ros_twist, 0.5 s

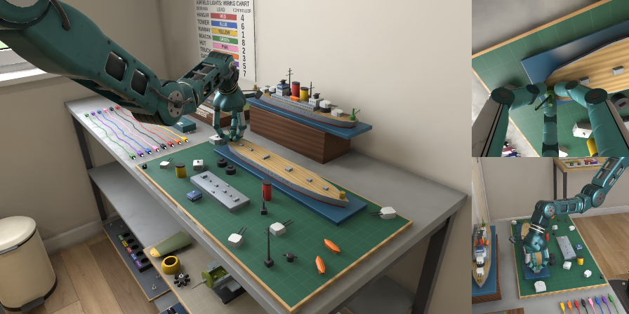R 590 296 62, 0 0 -100, -75 -66 0, 14, tips 0 -15 152, 13 8 152, -13 7 153. Base. Camera 57 -527 491, 49 74 -46, 82 -57 -5

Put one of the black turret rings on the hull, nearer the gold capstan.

twist: {linear: {x: 0.000, y: 0.000, z: 0.025}, angular: {x: 0.00, y: 0.00, z: 0.00}}
gripper: {position: 0.030}
thumb: {thumb_x: 0.000, thumb_y: -0.019, thumb_z: 0.000}
index: {index_x: 0.015, index_y: 0.011, index_z: 0.000}
middle: {middle_x: -0.015, middle_y: 0.011, middle_z: 0.000}
cmd_vel: {linear: {x: 0.000, y: 0.000}, angular: {z: 0.000}}
